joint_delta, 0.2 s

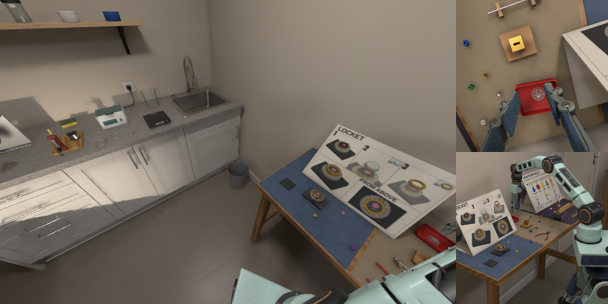R joints 48 52 -4 61 3 67 -15, 444 -492 116, 0 -1 -100, 59 81 0, 42. Torso joints 405. Base. Camera -2 165 666, 69 27 -67, 36 -93 0

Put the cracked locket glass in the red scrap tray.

R508433498585499486488500 B500500500
